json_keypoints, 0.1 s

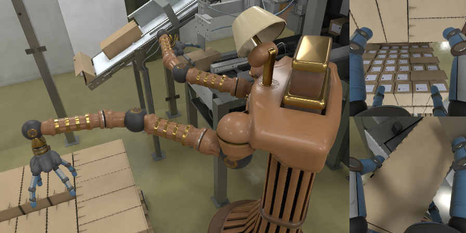R 707 -660 1078, -34 -49 -80, -81 58 -1, 141, tips 0 -80 179, 125 0 173, 1 80 179, -134 0 168. L 790 572 1025, -17 17 -97, -4 -99 -16, 195, tips 0 110 179, 110 0 179, 0 -110 179, -110 0 179. Camera -128 1063 1968, 40 -71 -58, -89 -44 -9
{"right": {"points": [747.9, -601.4, 1174.2, 772.1, -706.8, 1078.5, 641.2, -613.5, 1077.6], "thumb": [0.0, -80.0, 178.8], "index": [124.9, -0.1, 173.0], "middle": [0.9, 80.5, 178.6], "ring": [-133.7, 0.3, 167.9]}, "left": {"points": [810.0, 552.3, 1141.2, 785.7, 466.2, 1007.0, 794.6, 678.6, 1042.1], "thumb": [0.0, 109.8, 178.8], "index": [109.8, 0.0, 178.8], "middle": [0.0, -109.8, 178.8], "ring": [-109.8, 0.0, 178.8]}}

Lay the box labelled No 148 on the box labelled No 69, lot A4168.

{"right": {"points": [751.6, -596.9, 1182.0, 774.4, -690.7, 1079.9, 655.3, -605.7, 1080.1], "thumb": [0.0, -42.1, 172.9], "index": [119.1, 0.0, 175.5], "middle": [0.2, 24.6, 165.6], "ring": [-129.1, 0.1, 171.1]}, "left": {"points": [810.0, 552.0, 1141.2, 785.8, 466.0, 1006.9, 794.6, 678.3, 1042.2], "middle": [0.0, -109.9, 178.8]}}
